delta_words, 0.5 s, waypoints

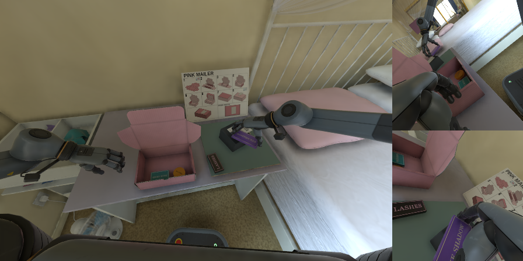R 230 475 383, 0 100 1, -79 0 62, 96, tips 17 -20 118, 30 110 122, 6 111 123, -17 102 121. L -336 485 227, 10 99 2, -98 10 -16, 57, tips 17 -10 124, 27 -83 125, 6 -84 125, -16 -83 121. Base. Head 3 48. Camera 1364, 0 74 67, 100 0 0

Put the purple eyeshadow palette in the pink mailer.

R left 80 up 3 near 47 ccw 17t500517504i499485505m500490501r498499500 L right 0 open 1t500500500i500500500m500500500r500500500 B500500500 E501500
